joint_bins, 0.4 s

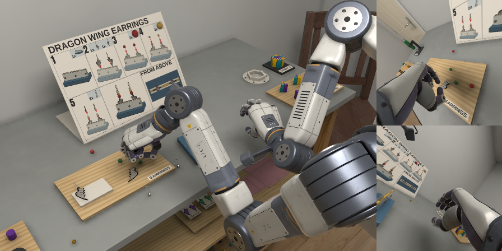R joints 102 -17 -133 108 -145 115 -35, 503 51 100, 74 -18 -65, 64 -11 76, 30, tips 15 24 124, 21 69 125, 4 69 125, -12 70 122, -27 72 109. L joints 27 -1 8 109 -38 -105 35, 544 360 60, 3 6 -100, -47 -88 -6, 3, tips 18 -33 105, 19 -58 107, 6 -44 67, -10 -42 60, -22 -40 54. Torso joints 680. Base. Camera -148 599 715, 70 -39 -60, -48 -88 0

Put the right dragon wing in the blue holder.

128 128 128 129 128 129 128 79 128 128 128 128 128 128 128 128 128 128 128 128 128 128 128 128 126 129 129 126 129 126 1 128 125 128 129 132 128 128 128 128 128 128 128 128 128 128 128 128 128 128
